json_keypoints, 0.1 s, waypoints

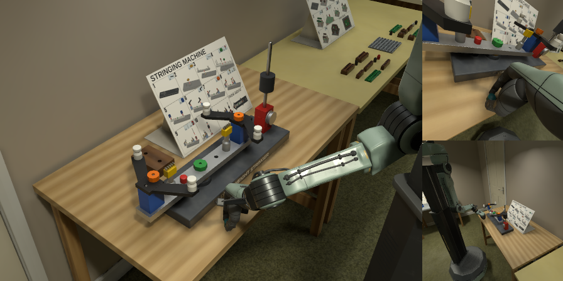R 202 375 19, 1 21 -98, 100 -8 -1, 6, tips 20 38 148, 21 73 150, 8 53 77, -13 50 68. Base. Camera -584 579 895, 79 -15 -59, -19 -98 1
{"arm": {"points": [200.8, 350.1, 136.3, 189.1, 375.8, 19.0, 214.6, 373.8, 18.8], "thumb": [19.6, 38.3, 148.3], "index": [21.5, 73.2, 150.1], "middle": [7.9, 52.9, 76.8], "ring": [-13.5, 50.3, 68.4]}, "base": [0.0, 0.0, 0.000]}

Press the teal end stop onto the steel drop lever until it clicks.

{"arm": {"points": [200.9, 349.5, 136.6, 192.0, 375.0, 19.3, 212.0, 373.5, 19.1], "thumb": [20.7, 48.8, 145.6], "index": [23.0, 62.0, 146.7], "middle": [7.9, 53.6, 75.6], "ring": [-13.4, 50.4, 68.1]}, "base": [-1.0, 0.0, 0.000]}
